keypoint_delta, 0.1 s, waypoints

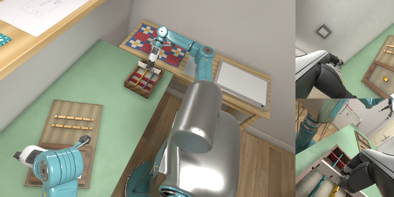R 189 856 835, -2 100 -4, -41 -4 -91, 0, tips 15 38 124, 22 52 125, 4 53 125. L -190 623 154, 0 100 0, 94 0 -34, 96, tips 15 12 123, 21 -106 124, 4 -106 125. Base. Camera 1779, 16 81 56, 98 -19 0

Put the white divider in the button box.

R504508502502500504498500496t500509497i499494498m500497499 L500500500 B500499500
